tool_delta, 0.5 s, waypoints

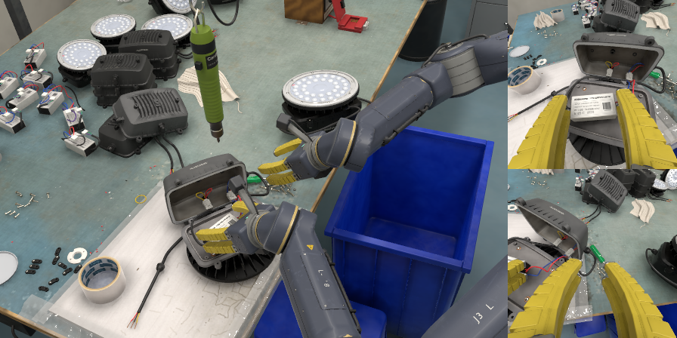R -21 841 891, -61 63 49, 59 -5 81, 36. L -133 870 751, -58 57 58, 71 0 71, 77. Camera 964, -5 69 72, 100 8 0

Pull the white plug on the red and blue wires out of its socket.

R508487513495500503536 L497498499493500505477
